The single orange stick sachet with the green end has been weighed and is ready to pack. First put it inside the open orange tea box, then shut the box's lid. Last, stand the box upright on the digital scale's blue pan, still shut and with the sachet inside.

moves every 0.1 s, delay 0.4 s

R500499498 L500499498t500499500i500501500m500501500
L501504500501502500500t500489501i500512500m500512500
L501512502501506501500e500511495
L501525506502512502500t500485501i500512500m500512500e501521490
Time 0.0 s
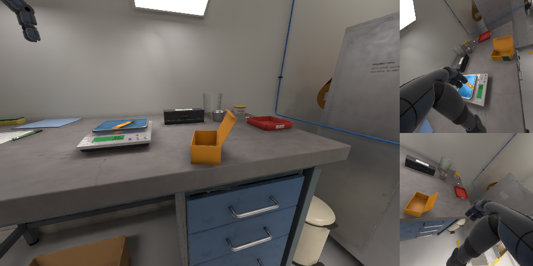C518 R533469288500600500549500587083t517489604i526592607m507592607e587441231 L414476315500600499452500412083t517511604i526408607m507408607e368494276

L501539511504519503500t500487500i500511500m500511500
L501550514505524504500t500487500i500512500m500512500
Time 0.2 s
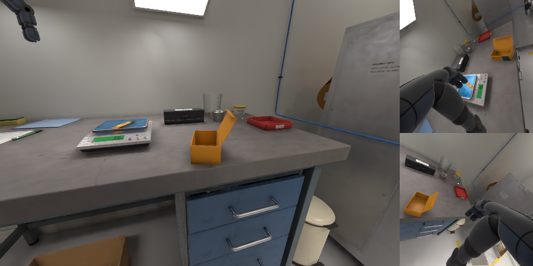C518 R533469288500600500549500587083t517489604i526592607m507592607e586441232 L414477315501600499452500413083t517510604i526409607m507409607e368495276

R501499499 L502555515505526504500t500489500i500512500m500512500
L503552519504525504500t500495500i500505500m500505500
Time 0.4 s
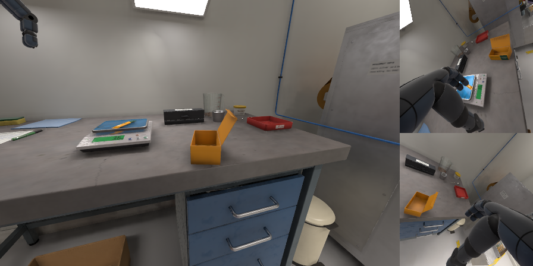C518 R533469288500600500549500587083t517489604i526592607m507592607e586441232 L414481316499600500446500416068t517501605i526418607m507418607e368497275

L505545524504524504500t500497500i500505500m500505500
L509532534503522502500t500498500i500503500m500503500
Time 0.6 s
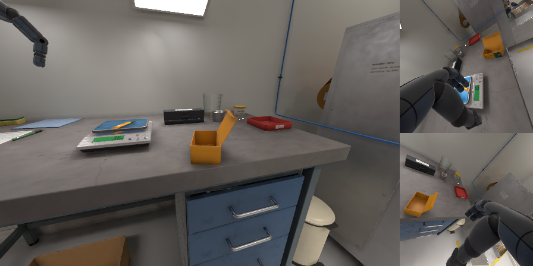C518 R533469288500600500549500587083t517489604i526592607m507592607e586441232 L415491320497600504434501425054t517494606i526424607m507424607e369504272

L513519544502519501500
L513508543501514500500t500501500m500501500
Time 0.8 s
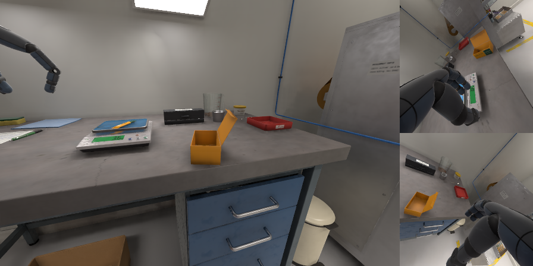C518 R533469288500600500549500587083t517489604i526592607m507592607e586441232 L415503323496600507420501439040t517487606i526432607m507432607e371512268

L510502533500509500500t500497499i500504499m500502499
L508499525500506500500t499500500i500501500m500501500
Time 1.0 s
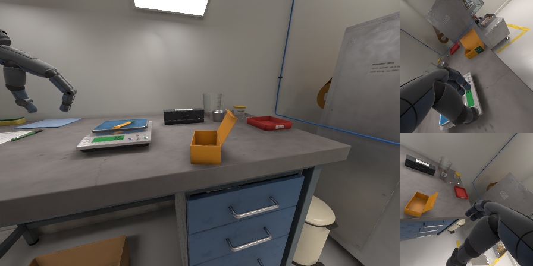C518 R533469288500600500549500587083t517489604i526592607m507592607e586441232 L416513330495599510411500454038t517486606i526433607m507433607e373516267

L508498523501506500500t500499500
L507498523501506499500i500499500m500499500
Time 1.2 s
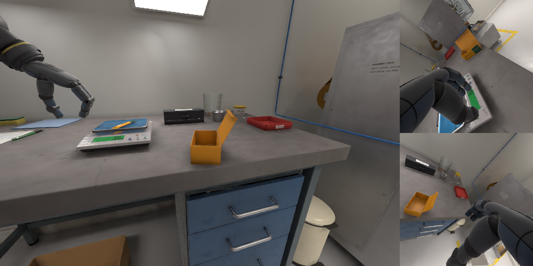C518 R533469288500600500549500587083t517489604i526592607m507592607e587441232 L419517340496599512406500467035t517485606i526435607m507435607e373511272

L506498522500505499500
L505499520500505500500
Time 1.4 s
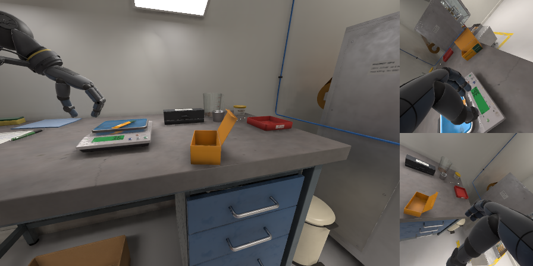C518 R533469288500600500549500587083t517489604i526592607m507592607e586441231 L421517347496599511404499472033t517484605i526436606m507436606e372505277

L505500519501505500500e524511523
L506500519500505500500e530517524
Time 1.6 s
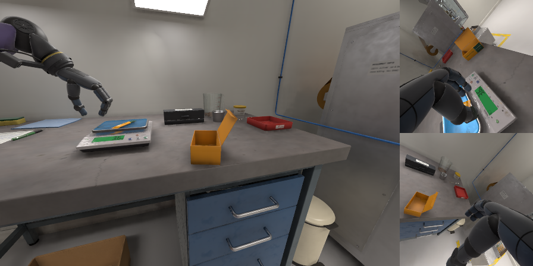C518 R533469288500600500549500587083t517489604i526592607m507592607e587441231 L423518352497599512403500477033t517485605i526436607m507436607e373499281

L507499520500505500500e532513525
L508500521500505500500e533507525
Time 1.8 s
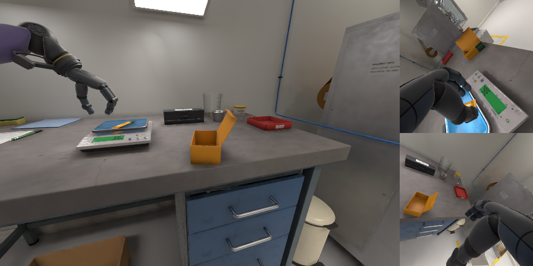C518 R533469288500600500549500587083t517489604i526592607m507592607e586441231 L424517357498599511402500481034t517485605i526436606m507436606e375495285

L508504526500506500500
L509506531500508500500
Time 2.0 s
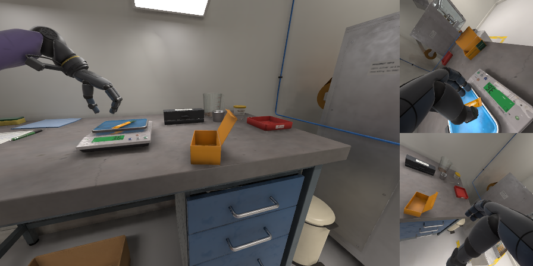C518 R533469288500600500549500587083t517489604i526592607m507592607e586441231 L425518362499599512401500485034t517485605i526435606m507435606e379497290

L510509530501508500500
L509514525501506501500
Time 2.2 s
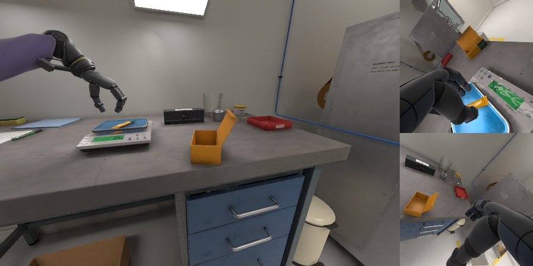C518 R533469288500600500549500587083t517489604i526592607m507592607e586441231 L426518366499599511401500489034t517485605i526435606m507435606e386499295

L505515518501504501500
L503512511501503500500
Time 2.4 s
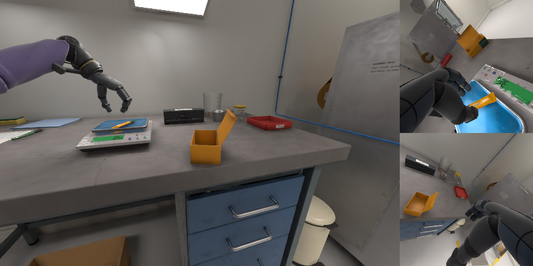C518 R533468288500600500549500587083t517489604i526592607m507592607e586441231 L428519373500599510400501494034t517485605i526435606m507435606e393500300

L502507505
hold
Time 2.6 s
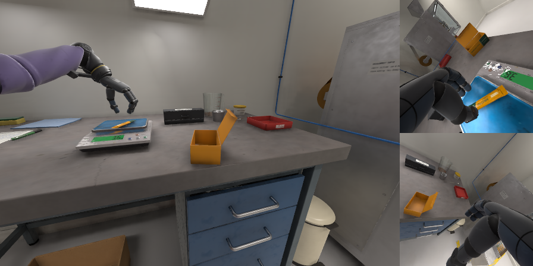C518 R533468288500600500549500587083t517489604i526592607m507592607e586441231 L430522379501599511400501500034t517485605i526435606m507435606e402496306

hold
L500498498
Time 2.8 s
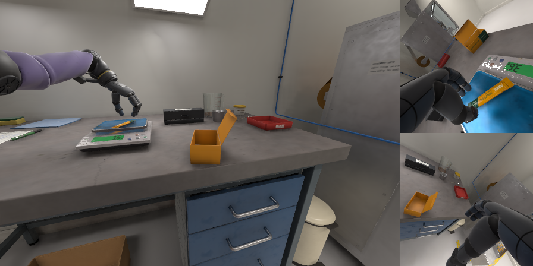C518 R533468288500600500549500587083t517489604i526592607m507592607e586441231 L431526383501599511400501503034t517485605i526435606m507435606e409492310

hold
hold
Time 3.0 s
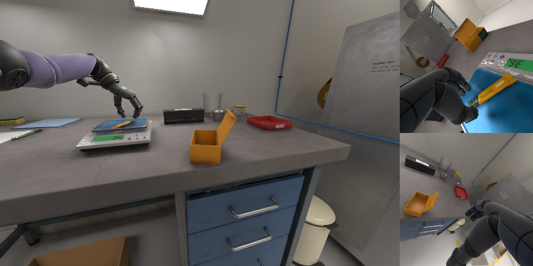C518 R533468288500600500549500587083t517489604i526592607m507592607e586441231 L432527384501599511400501504034t517485605i526435606m507435606e412490311

L501499497
L501501497
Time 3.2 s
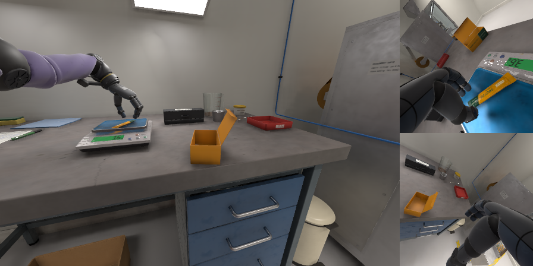C518 R533468288500600500549500587083t517489604i526592607m507592607e586441231 L432527384501599511400501504034t517485605i526435606m507435606e412490312

L501503497501500501500
L502504497
L501504497
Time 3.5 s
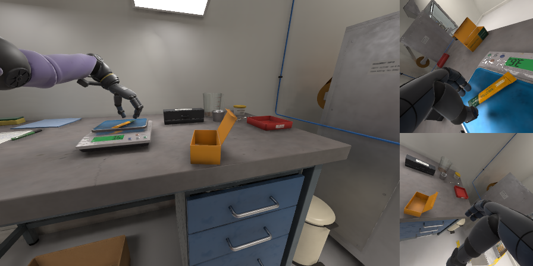C518 R533468288500600500549500587083t517489604i526592607m507592607e586441231 L431527384501599511400501503034t517485605i526435606m507435606e413490312

L501504497
L501503497
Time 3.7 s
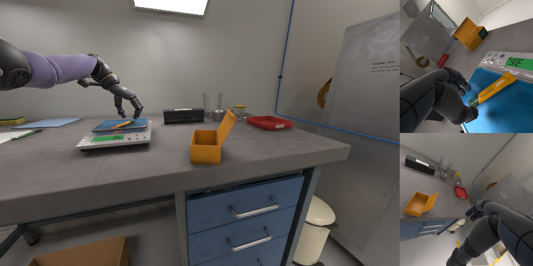C518 R533468288500600500549500587083t517489604i526592607m507592607e586441231 L432528384501599511400500503034t517485605i526435606m507435606e413490312

L501502498
L500501498
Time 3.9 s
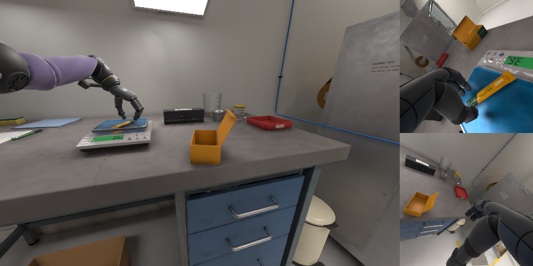C518 R533468288500600500549500587083t517489604i526592607m507592607e586441231 L432529384500599512400500503034t517485605i526435606m507435606e412491311

L501498497
hold
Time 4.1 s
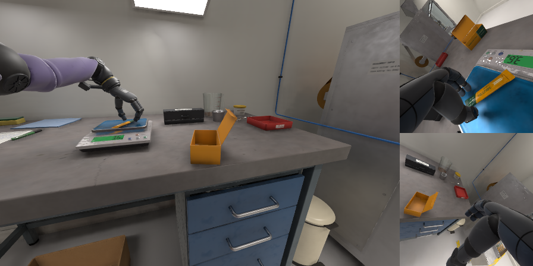C518 R533468288500600500549500587083t517489604i526592607m507592607e586441231 L432530384500599512400500503034t517485605i526435606m507435606e412492311

hold
hold
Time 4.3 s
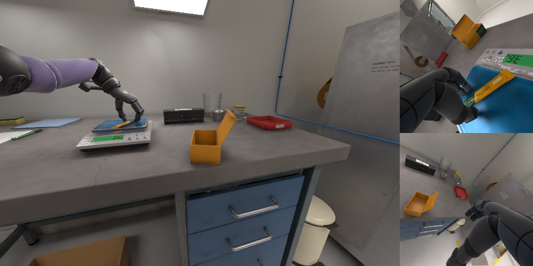C518 R533468288500600500549500587083t517489604i526592607m507592607e586441231 L432531384500599512400500504034t517485605i526435606m507435606e412492311

hold
hold
